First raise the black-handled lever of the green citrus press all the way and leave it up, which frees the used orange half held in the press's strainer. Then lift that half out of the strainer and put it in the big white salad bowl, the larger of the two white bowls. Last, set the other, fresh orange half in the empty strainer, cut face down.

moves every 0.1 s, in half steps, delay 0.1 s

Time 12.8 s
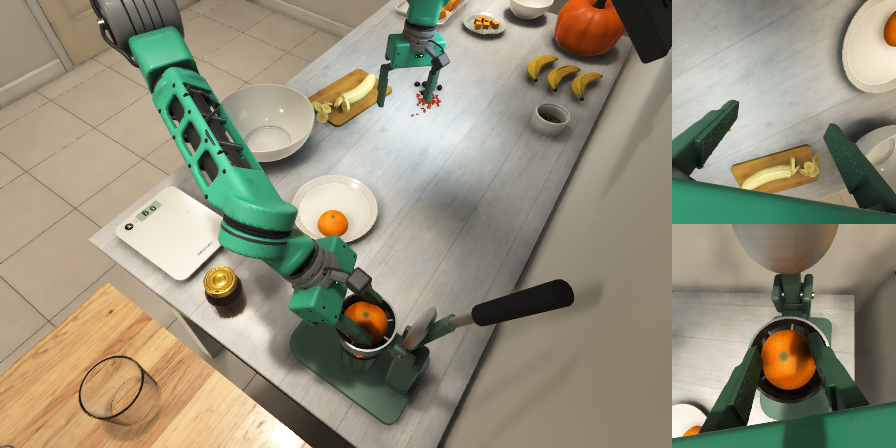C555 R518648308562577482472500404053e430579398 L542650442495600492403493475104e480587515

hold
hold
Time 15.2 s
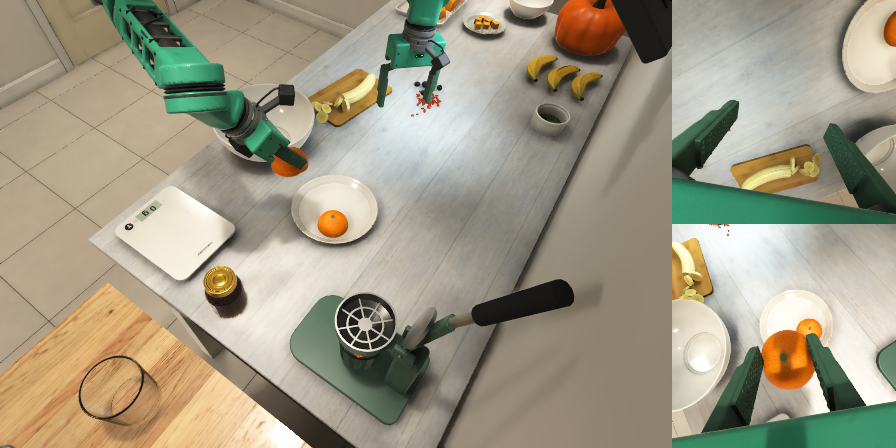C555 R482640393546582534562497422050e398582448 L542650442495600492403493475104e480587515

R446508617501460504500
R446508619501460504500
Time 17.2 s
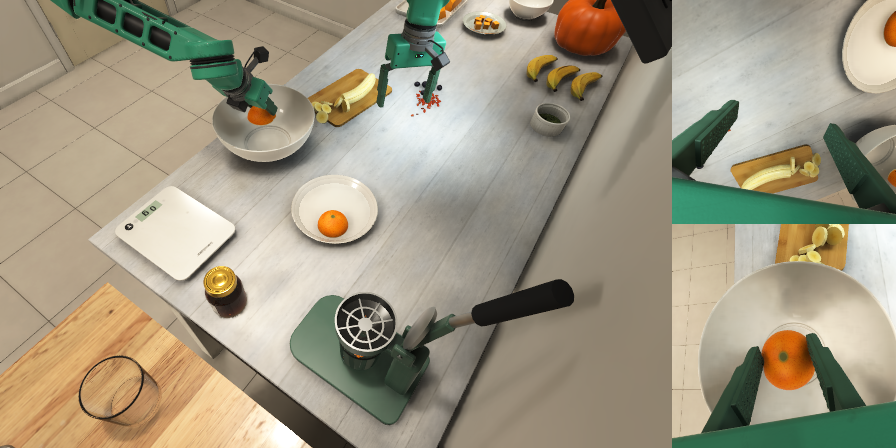C555 R461667451523584550591501458050e364578448 L542650442495600492403493475104e480587515

R505584509
R503572504
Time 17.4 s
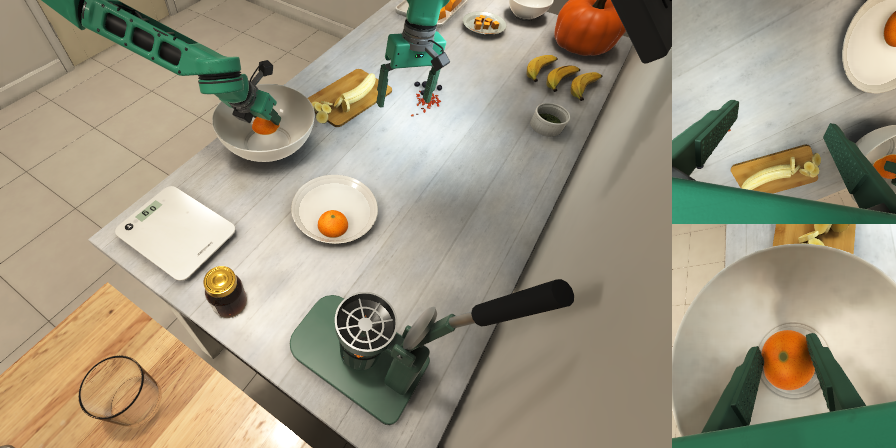C555 R462678452523584550591501458050e367580446 L542650442495600492403493475104e480587515

R500554500
R500540500498500500528
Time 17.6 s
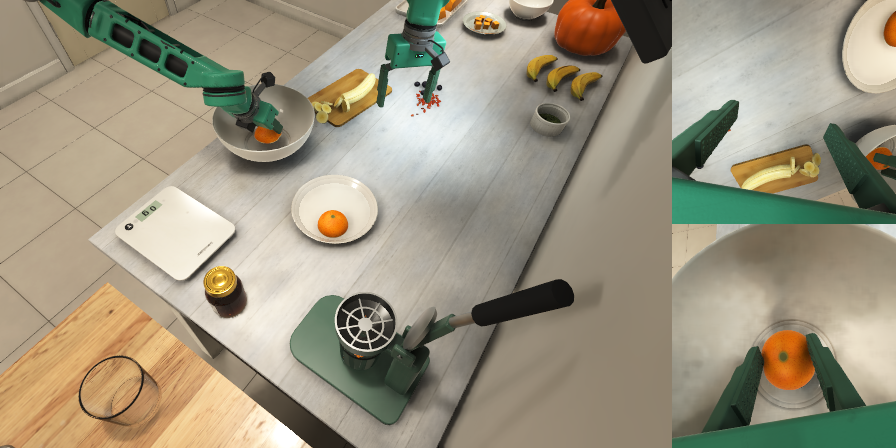C555 R462682452523584550591500458050e369582445 L542650442495600492403493475104e480587515

R500522500
hold
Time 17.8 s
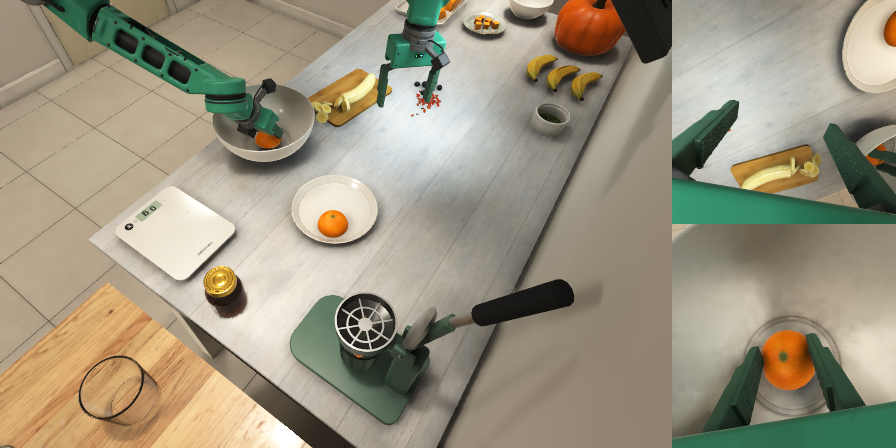C555 R462685452523584549591500458050e370583444 L542650442495600492403493475104e480587515

R500502500
hold
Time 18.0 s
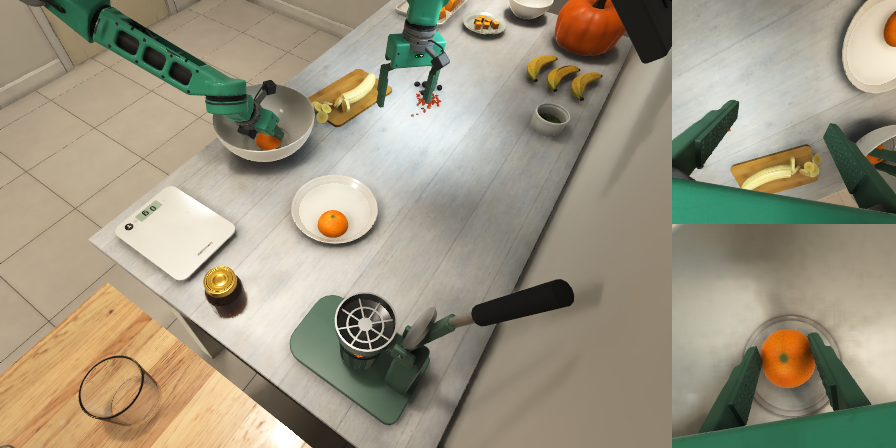C555 R462685452523584549591500458061e370583444 L542650442495600492403493475104e480587515

hold
hold
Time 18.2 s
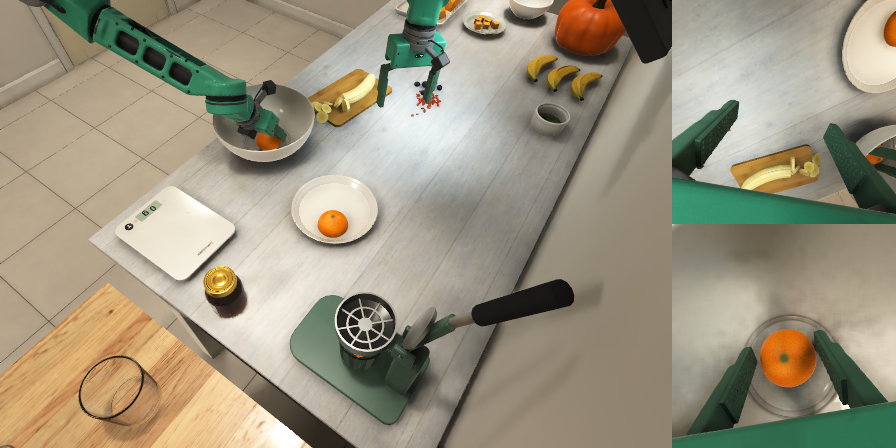C555 R462685452523584549591500458077e370583444 L542650442495600492403493475104e480587515

hold
hold
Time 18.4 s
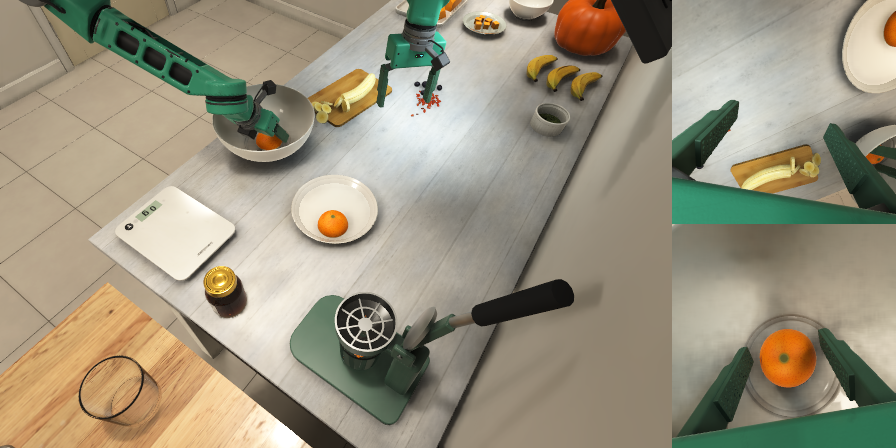C555 R462685452523584549591500458078e370583444 L542650442495600492403493475104e480587515

hold
R503472493500502498500
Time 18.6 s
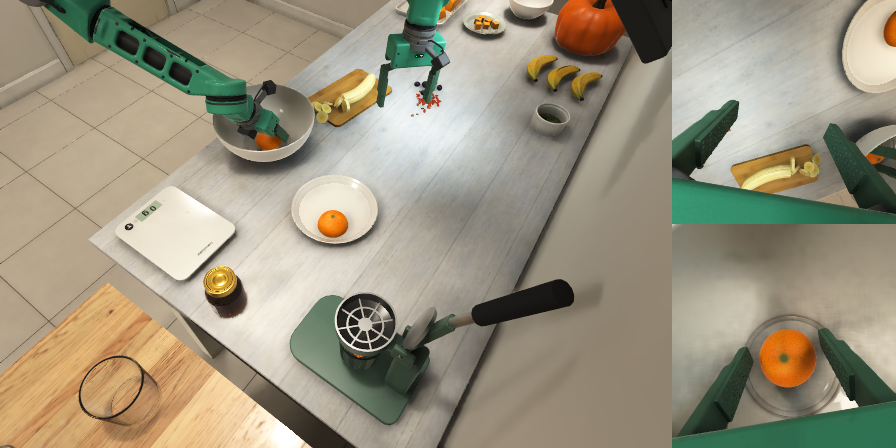C555 R462685452523584549591500458078e370583444 L542650442495600492403493475104e480587515

R508442487500504498500
R511414478502506500500
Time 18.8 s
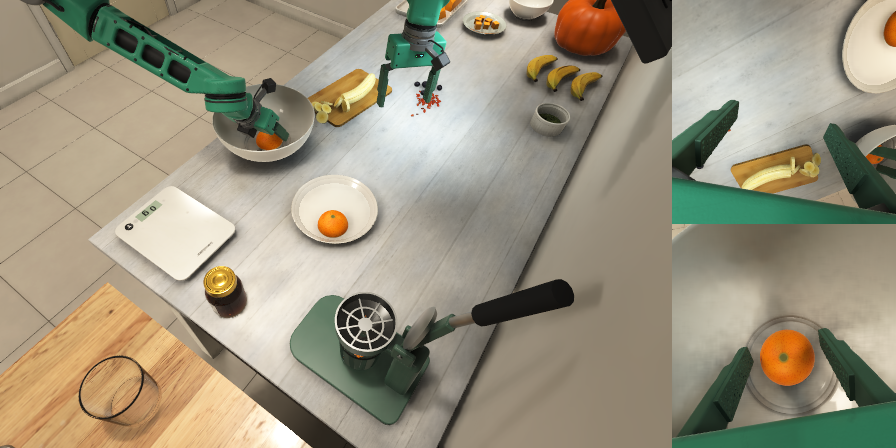C555 R462680451524584549590499456078e368581446 L542650442495600492403493475104e480587515

R514402474502508500500
R525400460502514498500
